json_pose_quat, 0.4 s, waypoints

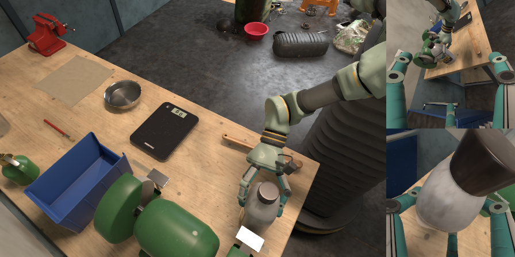R 625 -222 116, 79 16 -59, 20 -98 0, 72, tips 0 -62 147, 28 23 145, -28 22 144. L 402 70 273, 40 -81 -43, -92 -34 -21, 142, tips 0 82 147, 71 -41 147, -71 -41 147. Camera 866 -209 707, -47 -37 -80, -57 82 -4
{"right": {"position": [0.625, -0.222, 0.116], "rotation": [0.044, -0.887, -0.093, -0.450], "gripper": 0.072, "thumb": [0.000, -0.062, 0.147], "index": [0.028, 0.023, 0.145], "middle": [-0.028, 0.022, 0.144]}, "left": {"position": [0.402, 0.070, 0.273], "rotation": [0.227, 0.660, -0.529, 0.482], "gripper": 0.142, "thumb": [0.000, 0.082, 0.147], "index": [0.071, -0.041, 0.147], "middle": [-0.071, -0.041, 0.147]}}

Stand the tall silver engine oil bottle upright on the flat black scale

{"right": {"position": [0.625, -0.223, 0.117], "rotation": [0.044, -0.887, -0.093, -0.451], "gripper": 0.053, "thumb": [0.000, -0.032, 0.144], "index": [0.011, 0.000, 0.136], "middle": [-0.013, 0.002, 0.138]}, "left": {"position": [0.402, 0.069, 0.273], "rotation": [0.226, 0.660, -0.530, 0.482]}}
